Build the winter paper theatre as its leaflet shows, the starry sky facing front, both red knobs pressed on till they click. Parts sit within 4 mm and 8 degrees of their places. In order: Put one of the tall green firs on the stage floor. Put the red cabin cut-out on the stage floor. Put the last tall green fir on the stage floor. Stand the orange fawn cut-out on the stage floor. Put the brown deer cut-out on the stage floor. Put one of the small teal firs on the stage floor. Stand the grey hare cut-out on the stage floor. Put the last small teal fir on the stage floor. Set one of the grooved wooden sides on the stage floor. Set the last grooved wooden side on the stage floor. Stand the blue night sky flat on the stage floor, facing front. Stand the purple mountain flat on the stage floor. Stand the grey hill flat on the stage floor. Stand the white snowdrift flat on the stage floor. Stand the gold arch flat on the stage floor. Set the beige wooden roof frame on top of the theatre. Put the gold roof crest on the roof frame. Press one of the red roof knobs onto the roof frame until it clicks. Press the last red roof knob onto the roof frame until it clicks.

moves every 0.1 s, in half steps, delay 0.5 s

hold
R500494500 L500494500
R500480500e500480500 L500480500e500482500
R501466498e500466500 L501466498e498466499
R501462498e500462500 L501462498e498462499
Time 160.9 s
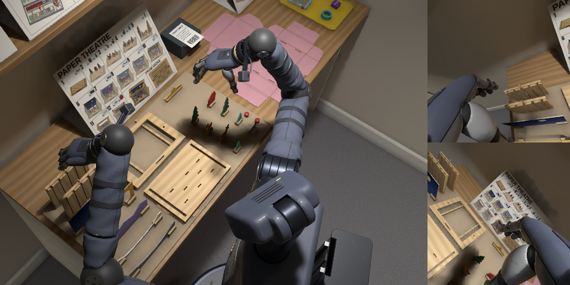C558 R521757454500600500404500529096t515488623i521606624m504606625r487607622l472604602e585775463 L440761388500600499596500471096t515512623i521394624m504394625r487393622l472396602e456758315

R501468498e500470500 L500468497e498468499
R498482499 L500482500
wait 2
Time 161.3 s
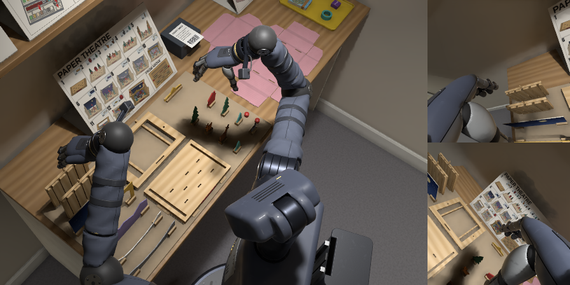C558 R521754454500600500404500529096t515488623i521606624m504606625r487607622l472604602e585773463 L440757389500600499596500471096t515512623i521394624m504394625r487393622l472396602e457756315

hold
hold
hold
B495500505
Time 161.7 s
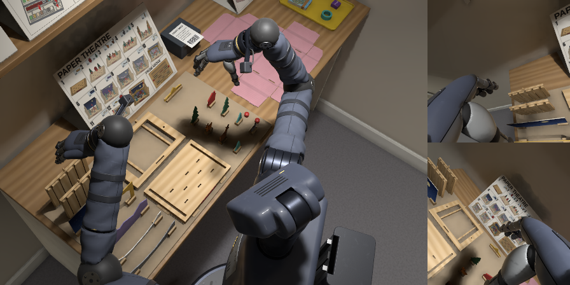C558 R521748454500600500404500529096t515488623i521606624m504606625r487607622l472604602e585766463 L440752388500600499596500471096t515512623i521394624m504394625r487393622l472396602e456749315

B484500518
L503498497 B470499534
R508494494 L508494491 B457498549
R508494491 B448497558
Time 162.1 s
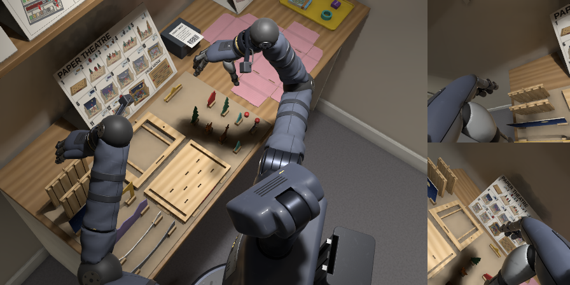C558 R521748454500600500404500529096t515488623i521606624m504606625r487607622l472604602e585766463 L440752388500600499596500471096t515512623i521394624m504394625r487393622l472396602e456749315

L505496494 B443497563
B442497563
R499502504 B445497561
B452497554
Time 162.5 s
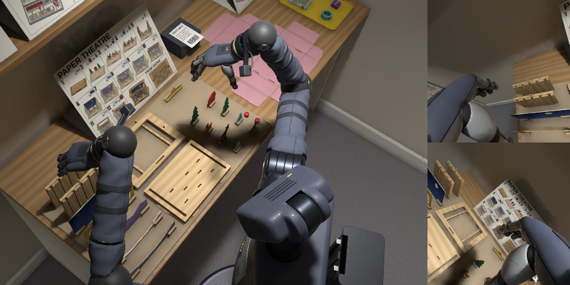C558 R520749449500600499402500522096t515488623i521606624m504606625r487607622l472604602e584766462 L444753378500600499597500478096t515512623i521394624m504394625r487393622l472396602e464749307

B462498542
B475499526
R495502503 L495504503 B489499509
R495504506 L492504506 B494500494
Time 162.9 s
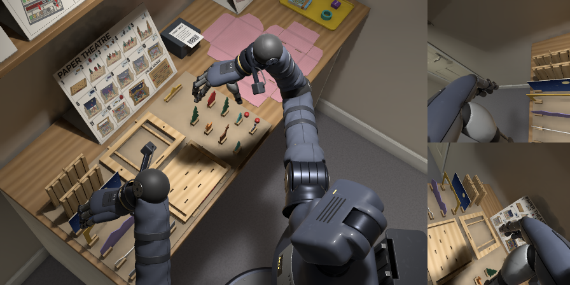C558 R522748432500600500400500503096t515488623i521606624m504606625r487607622l472604602e582766459 L461752348500600499600500497096t515512623i521394624m504394625r487393622l472396602e493749284

B488500479
L503498503 B478500464
R517494501 L516492503 B469501449
B462502437
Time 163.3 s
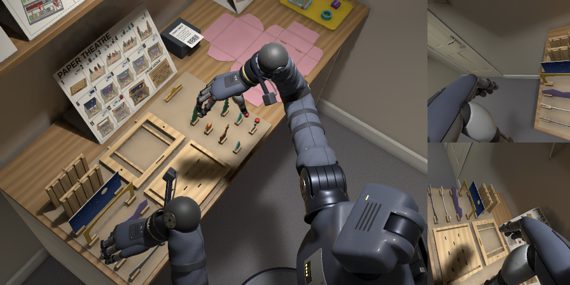C558 R525748423500600500400500491096t515488623i521606624m504606625r487607622l472604602e581766456 L474752332499600499600501508096t515512623i521394624m504394625r487393622l472396602e516749271

R509498502 L507496504 B458502431
B456503430
B457503431
B461502437
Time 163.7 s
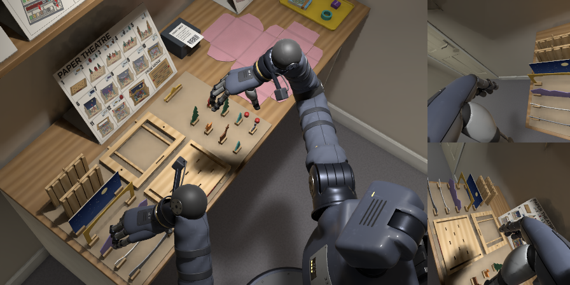C558 R538749431501600500400501499096t515488623i521606624m504606625r487607622l472604602e594766458 L480753344501600499600499501096t515512623i521394624m504394625r487393622l472396602e519749277

B466502446
B473501457
B483501472
R490500499 L491504498 B493500488
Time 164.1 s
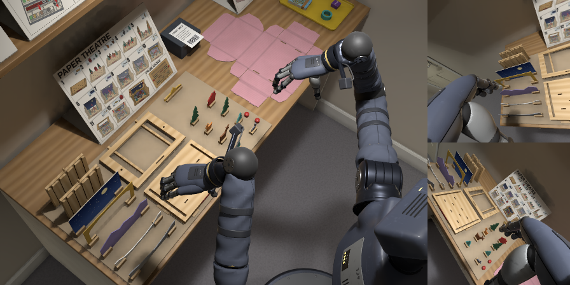C558 R583748443500600500402500520096t515488623i521606624m504606625r487607622l472604602e640766458 L508752371500600499598500480096t515512623i521394624m504394625r487393622l472396602e530749296

R487502500 L490504497 B505500495
B518500490
B531500480
R496502505 B542499471
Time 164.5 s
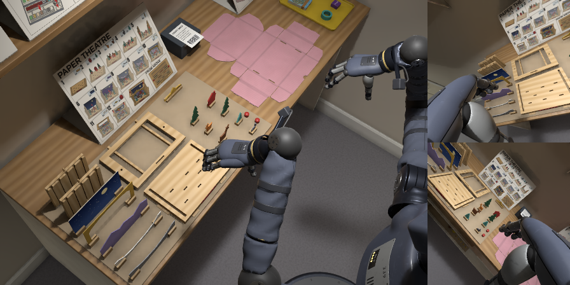C558 R617748446499600500406499534096t515488623i521606624m504606625r487607622l472604602e678766452 L532752386499600499594501465096t515512623i521394624m504394625r487393622l472396602e543749310

R498502506 B551499464
L498502506 B557498460
B560498457
R500500500 B560498457
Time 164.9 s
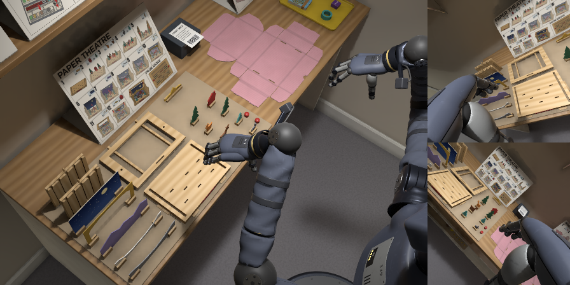C558 R617748448500600500407499538096t515488623i521606624m504606625r487607622l472604602e682766451 L530752390499600500592501462096t515512623i521394624m504394625r487393622l472396602e541749315

B557498460
B551499464
B541499471
B529499478
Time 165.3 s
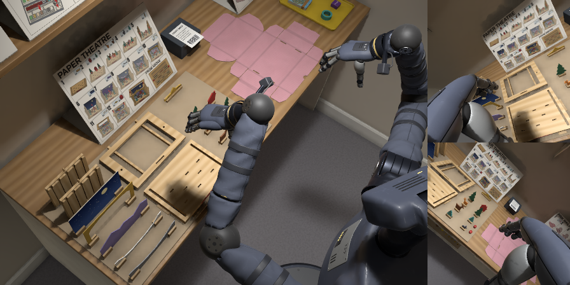C558 R611748461500600500412500548096t515488623i521606624m504606625r487607622l472604602e676766456 L518752414500600499587500451096t515512623i521394624m504394625r487393622l472396602e522749335

B516500488
R505496494 L505496491
hold
hold
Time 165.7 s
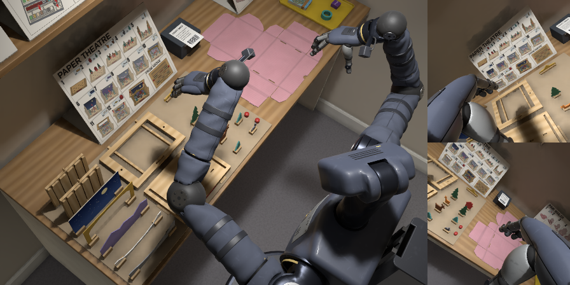C558 R606748475500600500418500558096t515488623i521606624m504606625r487607622l472604602e670766462 L508752439500600499581500442096t515512623i521394624m504394625r487393622l472396602e503749361

hold
R497502503
hold
hold
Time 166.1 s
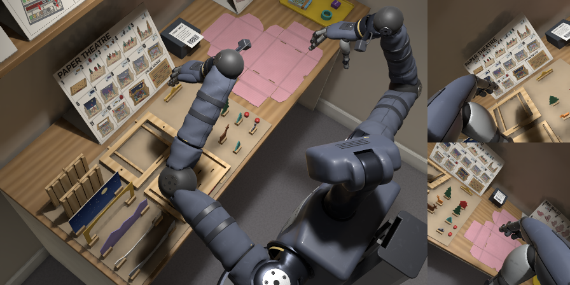C558 R606748478500600500420500561096t515488623i521606624m504606625r487607622l472604602e669766464 L507752445499600499579500439096t515512623i521394624m504394625r487393622l472396602e497749370

hold
hold
hold
hold
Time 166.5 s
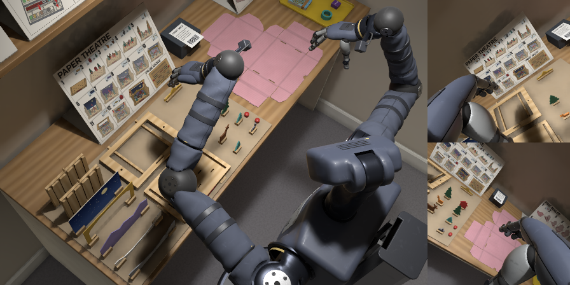C558 R606748478500600500420500560096t515488623i521606624m504606625r487607622l472604602e669766464 L507752445499600499579500439096t515512623i521394624m504394625r487393622l472396602e497749370

Ri498500500m500488501r500494501l500499500
Ri496500500m500457488r500467498l502482507
Ri495500500m502442464r502439474l505451500
Rm502458455r502447453l507439474
